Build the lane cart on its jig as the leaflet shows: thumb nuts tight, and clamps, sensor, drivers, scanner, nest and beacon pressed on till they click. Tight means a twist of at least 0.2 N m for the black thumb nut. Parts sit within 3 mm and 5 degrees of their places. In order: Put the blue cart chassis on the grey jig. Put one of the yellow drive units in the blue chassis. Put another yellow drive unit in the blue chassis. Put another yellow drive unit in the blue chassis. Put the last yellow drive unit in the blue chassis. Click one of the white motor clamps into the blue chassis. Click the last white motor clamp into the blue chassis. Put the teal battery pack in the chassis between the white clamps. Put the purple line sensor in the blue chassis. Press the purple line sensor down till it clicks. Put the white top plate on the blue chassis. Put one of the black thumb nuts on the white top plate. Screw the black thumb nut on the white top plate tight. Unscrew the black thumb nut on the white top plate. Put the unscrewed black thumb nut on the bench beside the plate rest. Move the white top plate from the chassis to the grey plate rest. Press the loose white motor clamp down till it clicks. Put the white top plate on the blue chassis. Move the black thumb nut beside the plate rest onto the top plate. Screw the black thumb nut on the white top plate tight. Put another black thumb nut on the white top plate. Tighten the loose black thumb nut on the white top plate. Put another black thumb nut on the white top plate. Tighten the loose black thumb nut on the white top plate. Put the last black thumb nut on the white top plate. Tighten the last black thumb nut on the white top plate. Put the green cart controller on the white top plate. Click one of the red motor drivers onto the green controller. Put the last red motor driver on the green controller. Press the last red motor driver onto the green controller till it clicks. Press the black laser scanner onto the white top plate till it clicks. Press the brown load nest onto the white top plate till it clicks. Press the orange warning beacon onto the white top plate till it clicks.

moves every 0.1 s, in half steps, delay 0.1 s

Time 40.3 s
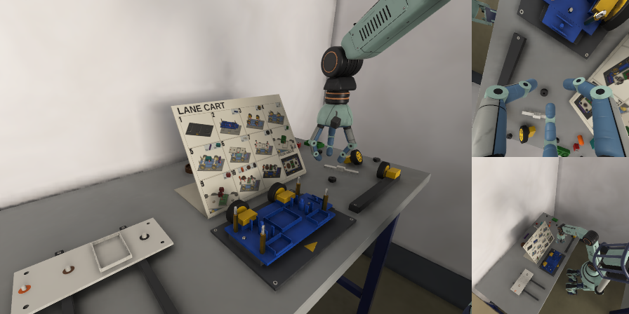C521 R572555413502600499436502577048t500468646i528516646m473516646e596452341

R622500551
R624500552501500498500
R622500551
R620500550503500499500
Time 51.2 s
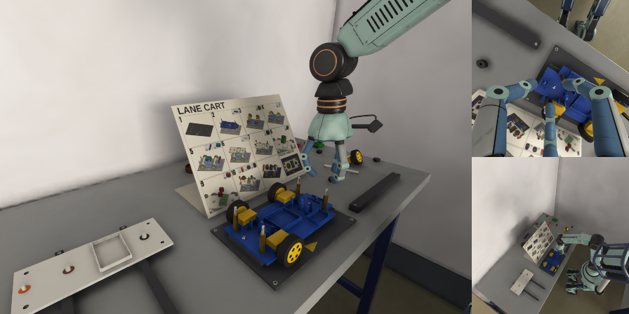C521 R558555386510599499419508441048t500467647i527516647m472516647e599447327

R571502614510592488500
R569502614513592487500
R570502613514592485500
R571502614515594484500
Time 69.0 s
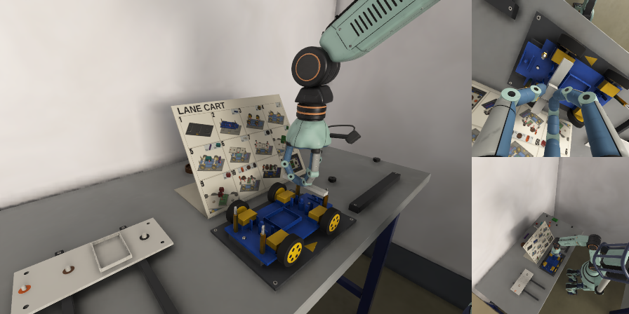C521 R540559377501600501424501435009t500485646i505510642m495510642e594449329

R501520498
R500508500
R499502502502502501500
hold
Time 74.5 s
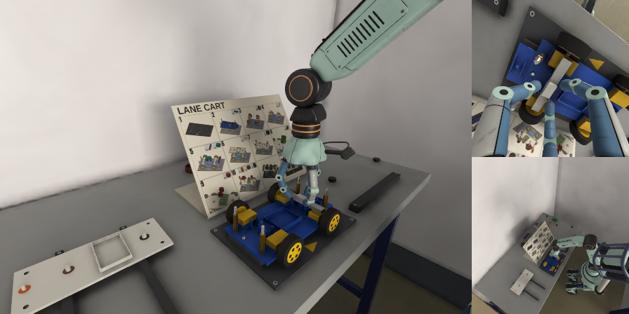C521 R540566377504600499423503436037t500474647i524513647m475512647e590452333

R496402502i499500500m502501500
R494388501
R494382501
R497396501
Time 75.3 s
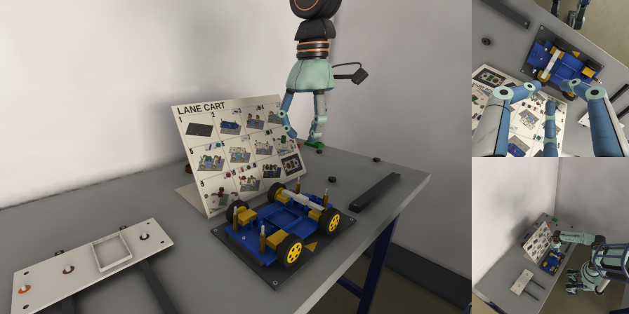C521 R539528377504600500423502436036t500474647i523513647m477513647e601446323

hold
R500500500
hold
hold
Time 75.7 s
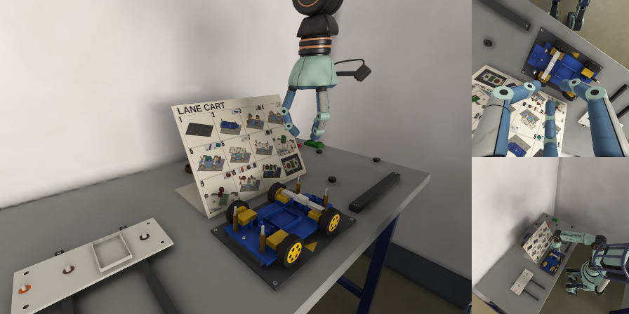C521 R540527377504600499423503436036t500474647i523513647m477513647e602446322

B503499496
B512495485
B525488471
B537482457
B546477445
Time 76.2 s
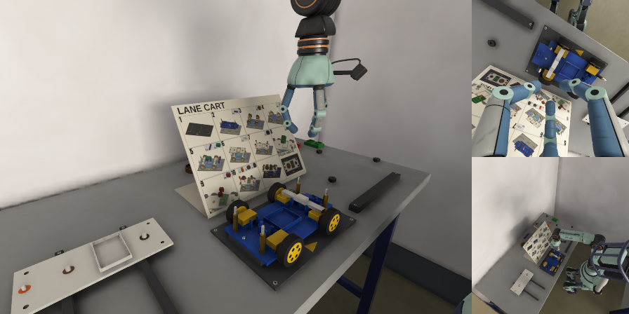C521 R540527384503600500420503439036t500474647i523513647m477513647e599446327

B552474438
B553474436
B551474437
B547477443
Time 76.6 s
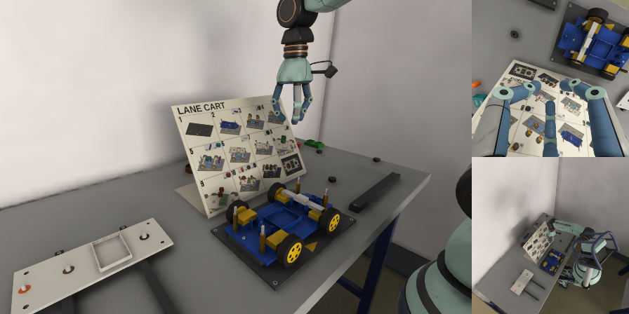C521 R540527417503600499411502455036t500474647i523513647m477513647e588446350

B539481453
B527487467
B514493482
hold
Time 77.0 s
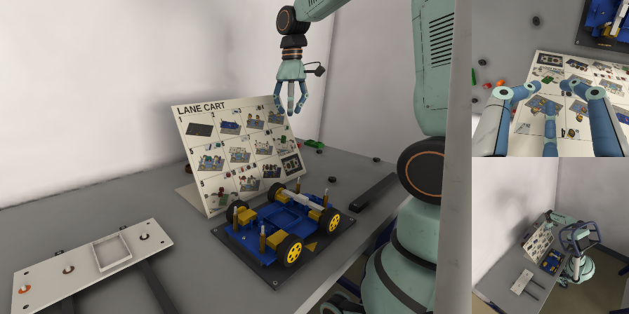C521 R544527443503600498405502468036t500474647i523513647m477513647e582446369

hold
hold
hold
hold
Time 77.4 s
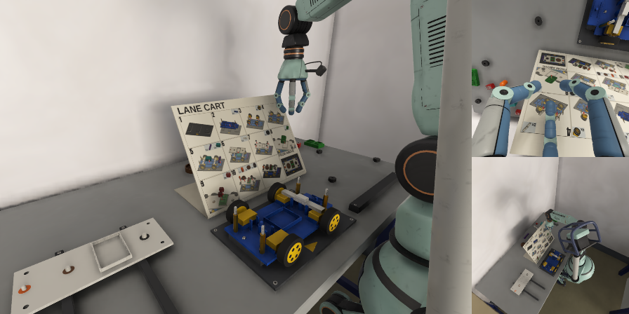C521 R545527444503600498405502469036t500474647i523513647m477513647e582446370

hold
hold
R495474503t500494500i505504500m495503500
R488444510
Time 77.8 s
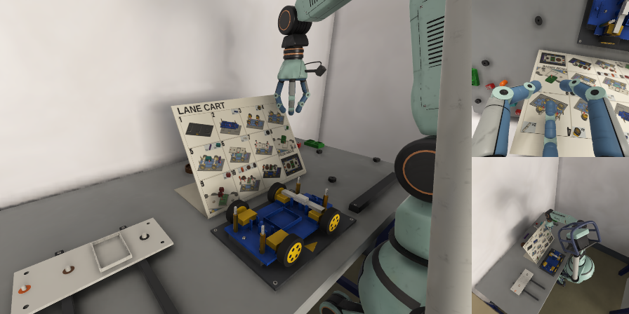C521 R545527444503600498405503469037t500474647i523513647m477513647e582446370

R466422526500498500500
R449418541500498502500
R446436542
R452456537502498500500
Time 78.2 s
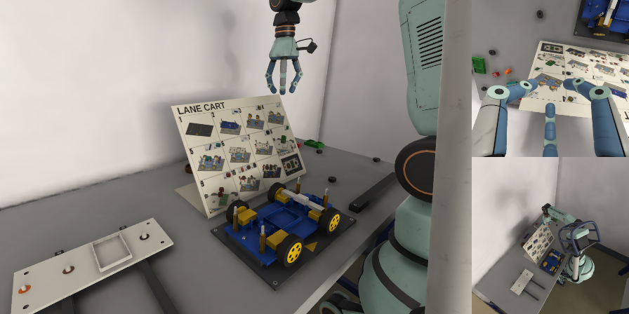C521 R537510450503600498405502468048t500468647i528516647m472516647e580448375

R454468535502498500500
R449478539
R427492557500498502500
R410510571502498502500
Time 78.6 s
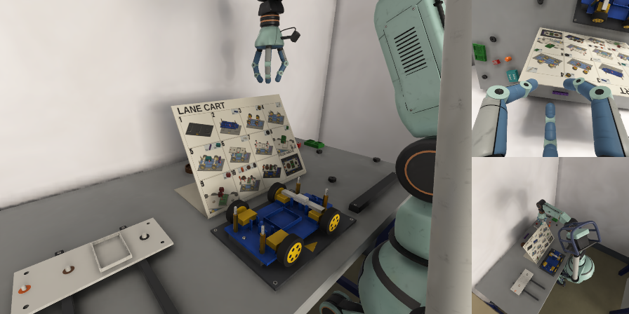C521 R526503459503600499406502467048t500468647i528516647m472516647e572453386

R403540576502498502500
R408566571502496502500
R418584563
R425594558501498504500
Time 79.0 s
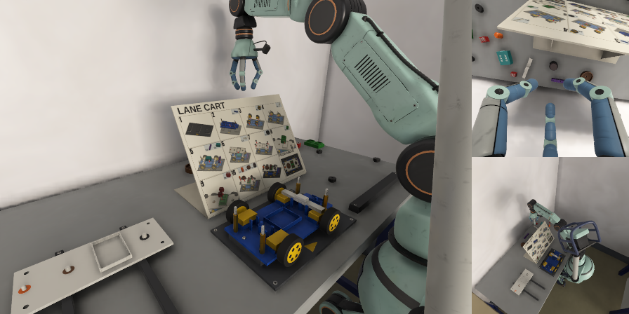C521 R506513474502600499406502465048t500468647i528516647m472516647e557470405

R440592545501498504500
R459580530
R478556518
R492534509
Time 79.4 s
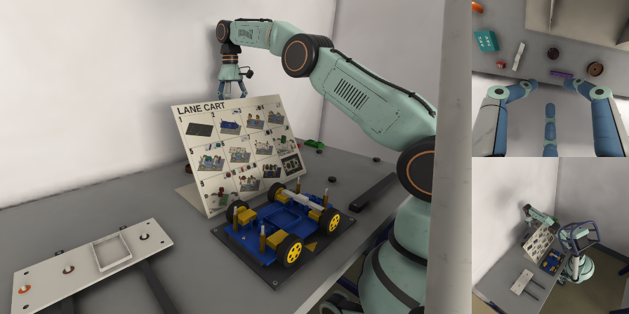C521 R495531482501600499407500464048t500468647i528516647m472516647e547489416

R498514502
R500504500
hold
hold
hold
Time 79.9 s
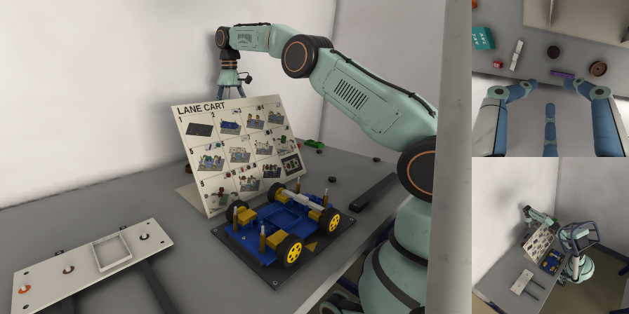C521 R494534483500600500407500464048t500468647i528516647m472516647e546490416

R518518514502498500500
R537538530
R558558547500498500500
R568570557500496500500
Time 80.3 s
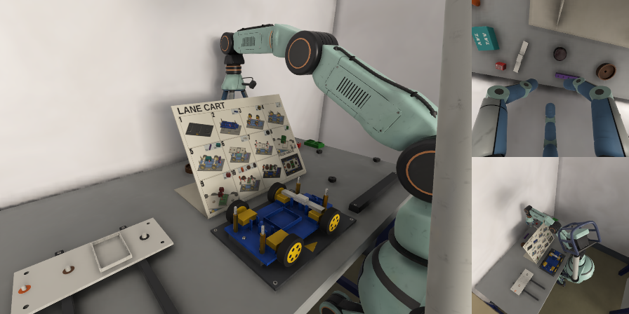C521 R502542489500600500407500463048t500468647i528516647m472516647e551488418

R561564551500496500500
R551552541
R538544532502498500500
R533540527
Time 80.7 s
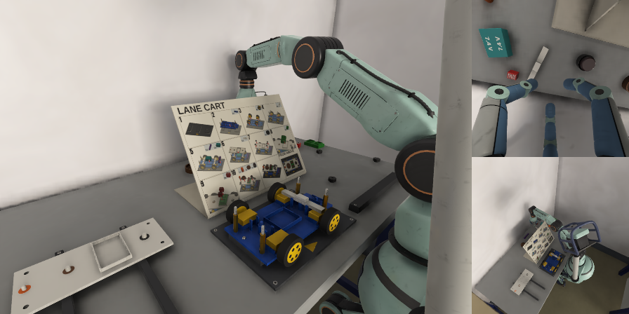C521 R513553498500600500408500461048t500468647i528516647m472516647e555490422

R530550524500498500500
R528560524500498500500
R515550515
R505530503
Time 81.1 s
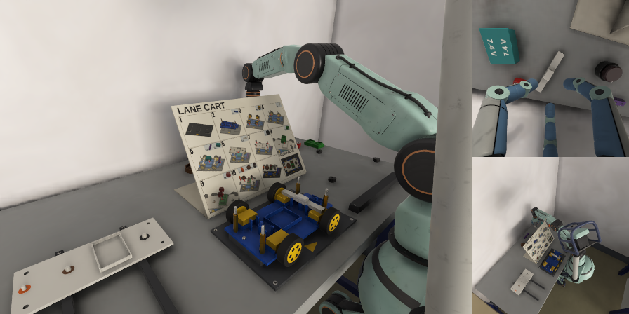C521 R518564503500600500409500460048t500468647i528516647m472516647e557493426

R502516500
hold
R500500500
hold
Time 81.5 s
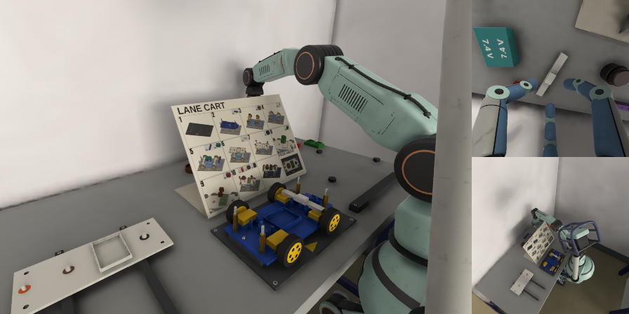C521 R519567504500600500408500460048t500468647i528516647m472516647e557494426

hold
hold
R500522498
R501542496
R501548496
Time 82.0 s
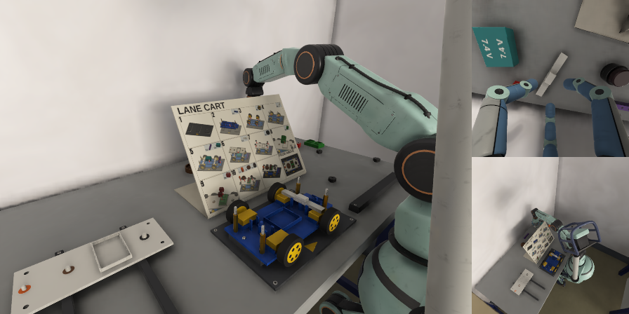C521 R519569503500600500408500460048t500468647i528516647m472516647e557494426

R500544498500498498500
R500532500
R500522500500500500500
R500510500
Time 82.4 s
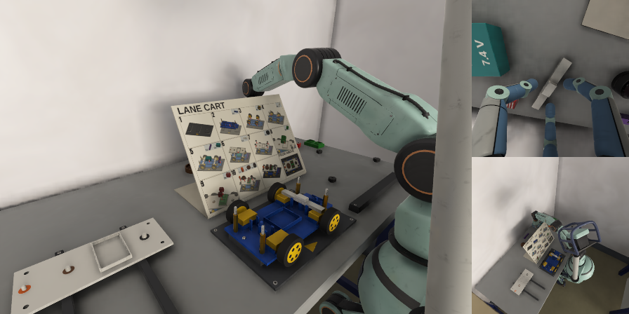C521 R519578503501600500409501459048t500468647i528516647m472516647e556496427

hold
hold
Rt500505500i495497500m505497500
hold
Rt500505500i495497500m505497500
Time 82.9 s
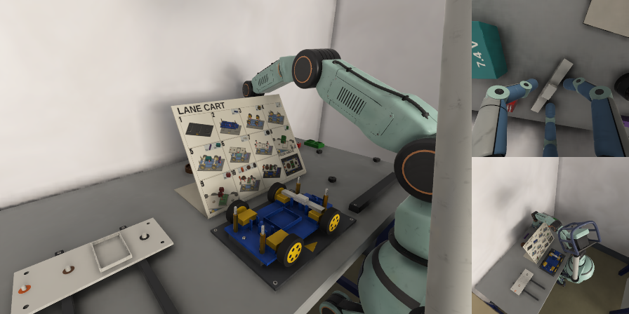C521 R519579503500600500409500459046t500469647i527516647m473516647e556497427

Rt500505500i495497500m506497500
Rt500505500i495497500m506497500
Rt500505500i495497500m506497500
Rt500505500i495497499m506497499
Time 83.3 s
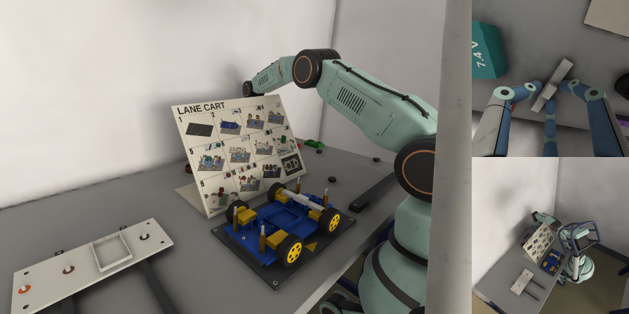C521 R519579503500600500409500459031t500476647i521512647m480512647e556497427

Rt500505500i495497499m506497499
Rt500505500i495497500m505497500
Rt500506497i492495496m508495496
Rt500520489i476486484m524485483
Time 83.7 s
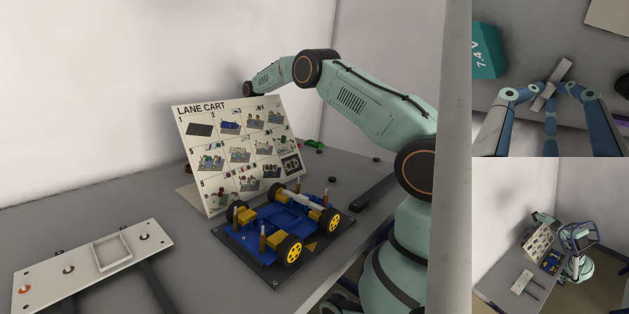C521 R519579503500600500409500459022t500481647i517510647m485510647e556497427

Rt500532478i465479468m536478466
R502496500t500535475i468479469m535475464
R505476497t500536474i471478469m527476471
R513450495t500534476m530477468
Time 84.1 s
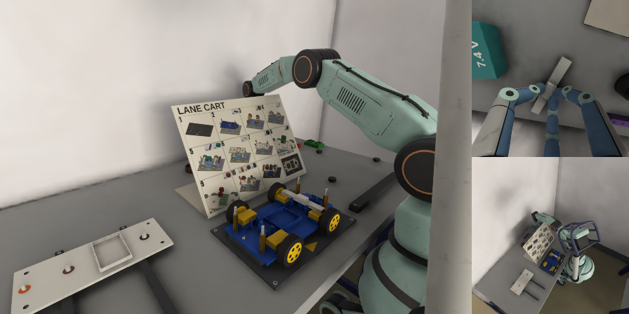C521 R519579503500600500409500459009t500483646i506509642m495509642e556497427

R537426487
R564416476
R589420465
R602434460
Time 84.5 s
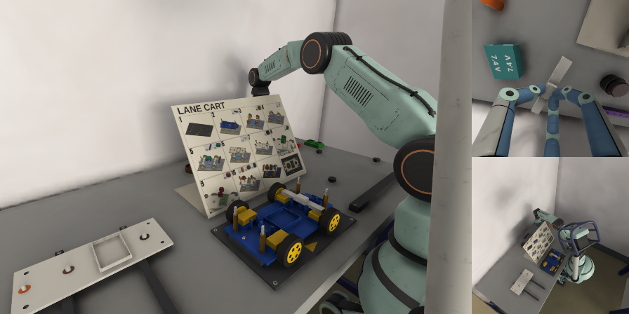C521 R527565500500600501409500459009t500483645i505509642m495509642e561485422

R605444454498502500500
R605448448498506500500
R595450434498516498500
R583454415498528498500
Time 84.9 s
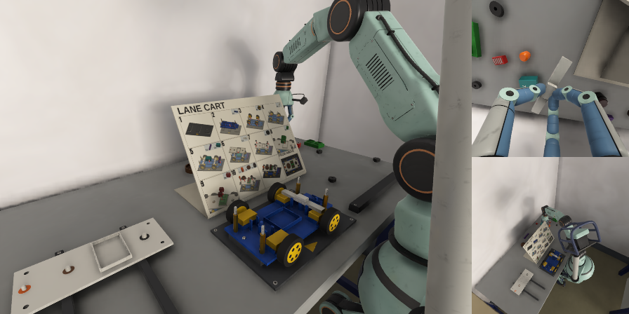C521 R552551488499600501407500462009t500483645i505509642m495509642e575462405

R554466395498546500500
R524478380498560500500
R493492376498568498500
R470502377498572500500
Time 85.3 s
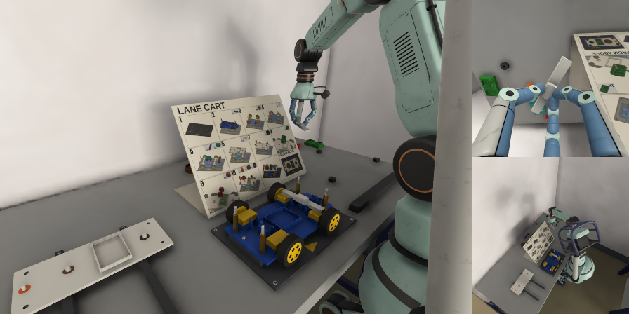C521 R562545468499600501400500492009t500483645i505509642m495509642e580452388

R455510379498574500500
R451514380498576500500
R447514381498576502500
R447514379498576502500
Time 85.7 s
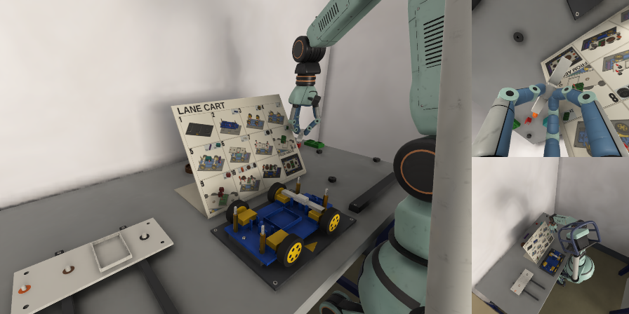C521 R554546442501600501411500545009t500484645i505509642m495509642e583446369

R447514381498576502500
R446514383498574502500
R445514381498576502500
R449514381498574502500
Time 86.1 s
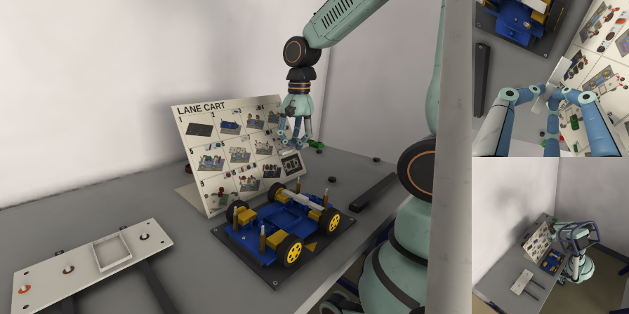C521 R542549416501600501449499586009t500484645i505509642m495509642e591444358

R447514379498574502500
R445514379497576504500
R445514381497576504500
R446514383498574502500
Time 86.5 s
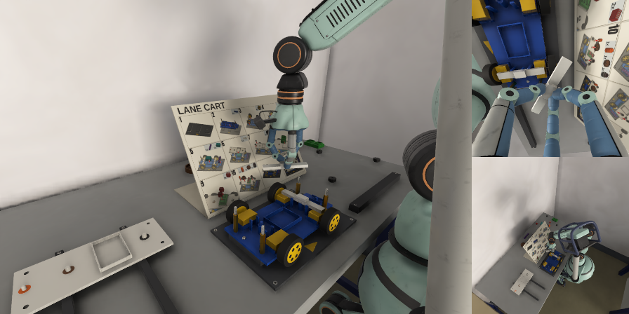C521 R531552390501600501503499600009t500484645i505509642m495509642e598444360

R447518379498576502500
R448522383497576504500
R458532406497564504500t500533477
R469540430496550501500
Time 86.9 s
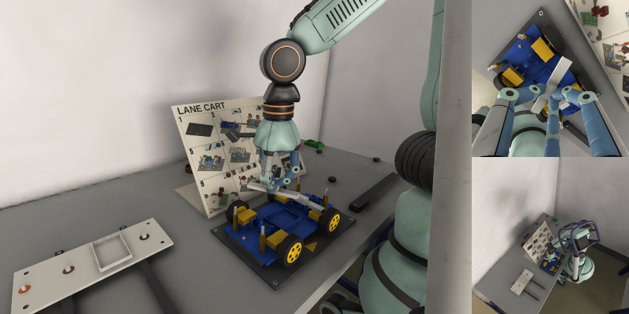C521 R520556365500600502556498583009t500484645i505509642m495509642e591444366

R484536460496532501500
R493526484498516502500
R499514496
hold
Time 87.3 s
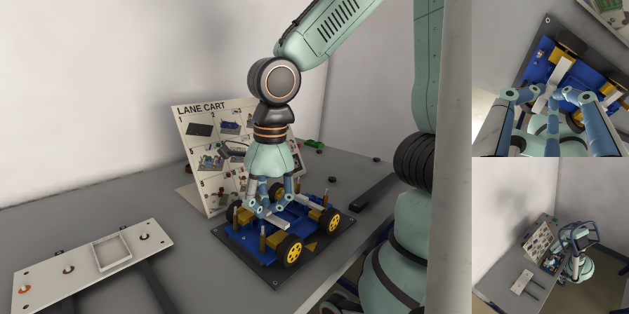C521 R516563356500600500575500566009t500484645i505509642m495509642e582445366

hold
hold
R500500500500502500500
hold
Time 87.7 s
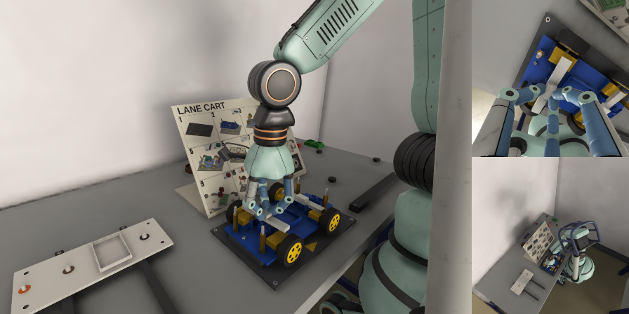C521 R516564355500600500575500566009t500484645i505509642m495509642e582445366

R500500500500500500500
hold
hold
R496504499502506502500
R492510500504510503500
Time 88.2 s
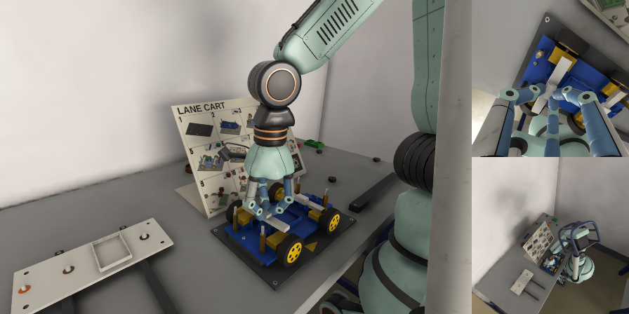C521 R516564355500600500576500565009t500484645i505509642m495509642e581445366

R494508501504508503500
hold
hold
hold
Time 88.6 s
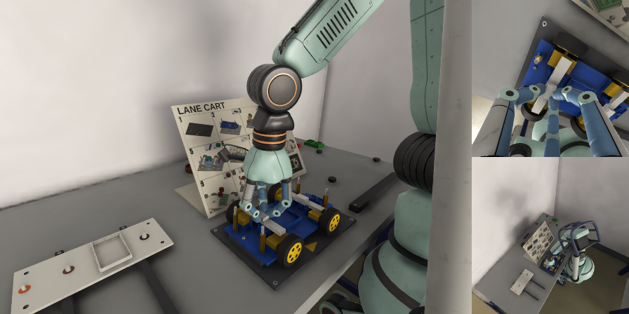C521 R515565355498600502579500561009t500484645i505509642m495509642e580446366

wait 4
R502502500
R502506500500498500500
R502510500
R500512500
R500512500
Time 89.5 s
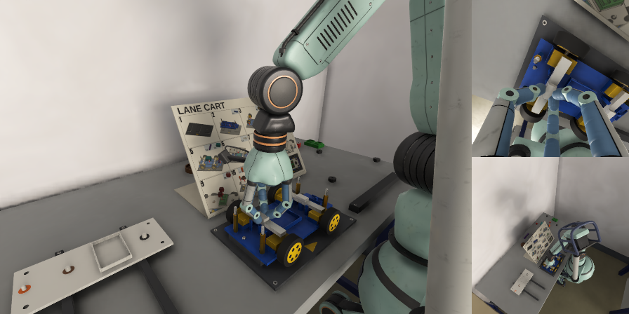C521 R515567356498600502579500562009t500484645i505509642m495509642e580446366

R500510500
R500510500
R500512500
R500516500
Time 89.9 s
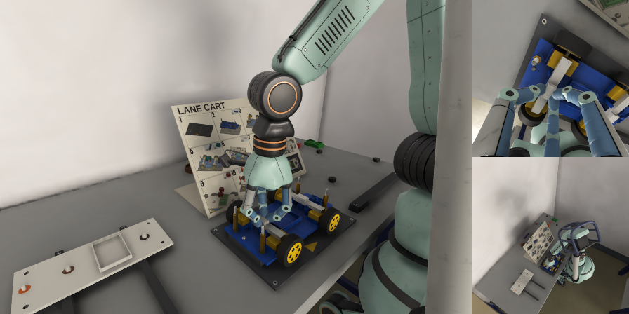C521 R515569356498600502579501562009t500484645i505509642m495509642e578446366

R500520500
R502522500
R502526500
R498500500
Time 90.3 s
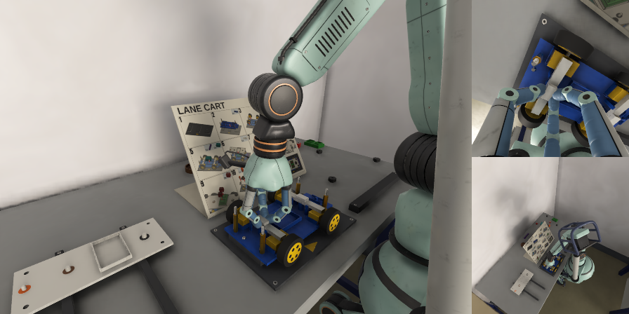C521 R515569356497600502579501562009t500484645i505509641m496510642e577446366

R500498500i472477471
Ri471477470
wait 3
R502498500
R502496500
hold
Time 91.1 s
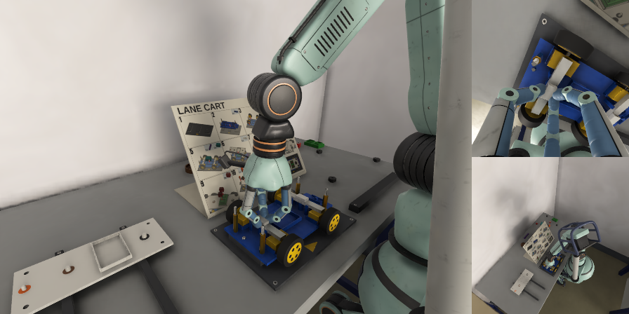C521 R515569356498600502579500562009t500484645i505509642m496510642e578446366

hold
hold
R500500500i471477469
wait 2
Rt500518490i483487487m517486486
Rt500499500i499500500m501500500
Rt500498500i502501500m498501500
R500500498t500496500i503502500m497502500
R500500498t500493500i508503501m491503501
Rt500492501i511503503m488503503
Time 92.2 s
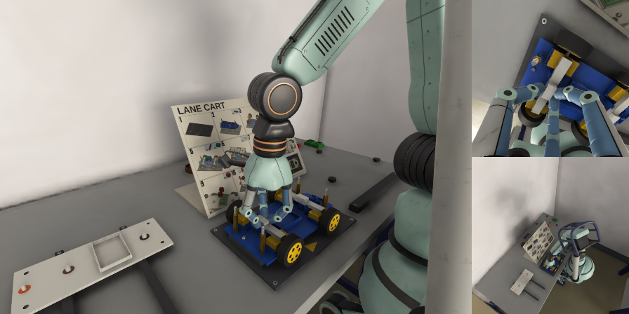C521 R515569355498600502579500562015t500481645i508511643m493512643e578446366

Rt500496501i512501503m486502503
Rm491500502
Ri505500502
Ri503500501m497499501
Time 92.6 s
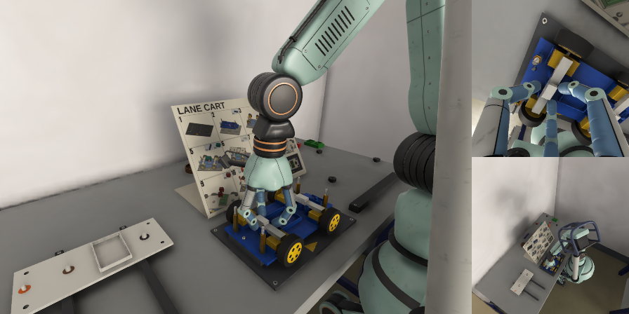C521 R515569355498600502579500562033t500474646i519513645m480514646e578446366

R500498500m497499501
R500494500
R500480500
R500456500
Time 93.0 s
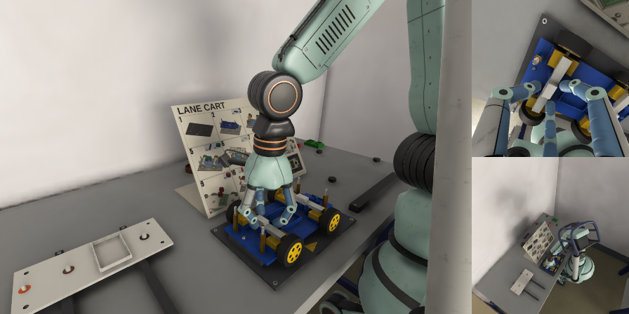C521 R515568355498600502579500562036t500474646i522513647m477513647e578446366

R505442505m501500500
R509442518500502500500
R517452544
R529462575500504498500
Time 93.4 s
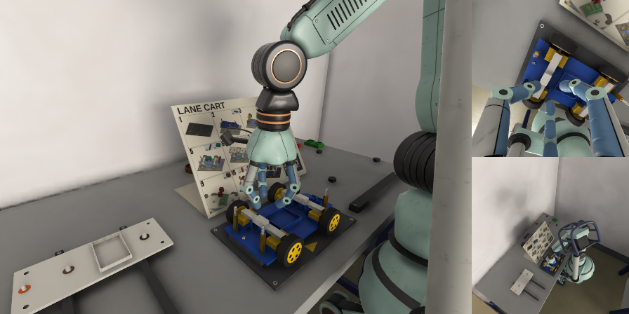C521 R517556358497600502579501561035t500474646i522513647m477513647e588445366

R539470598500504498500
R543472611500504498500
R544472615500506498500
R544472615502506498500
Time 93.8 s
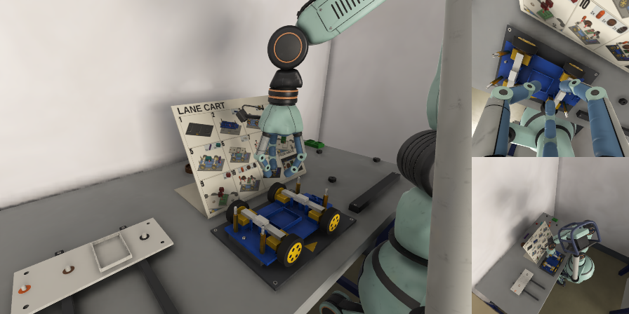C521 R525549380498600501581501559035t500475646i522513647m478513647e599444363

R544472613502504498500
R546472616502504498500
R547472618502506498500
R544474615502506498500
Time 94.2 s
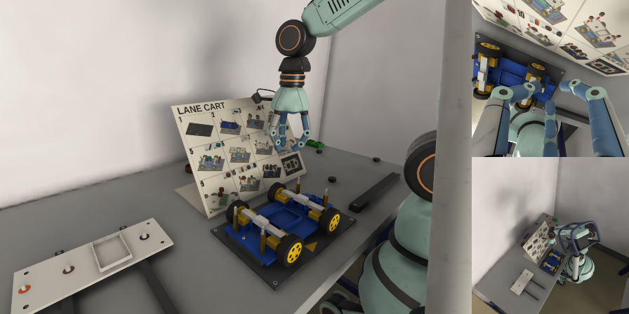C521 R535543405498600500583502556035t500475646i522513647m478513647e598443356

R544474613502504498500
R544472613503504496500
R544472615503506496500
R544474615
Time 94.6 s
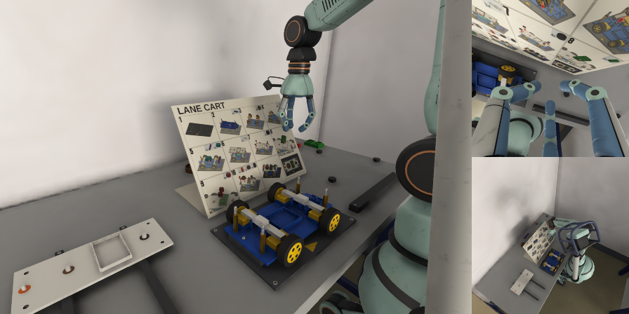C521 R544536429498600501585501552035t500475646i522513647m478513647e590444359

R547474618500504498500
R545474617500506498500
R545474617502506498500
R545476617502506498500
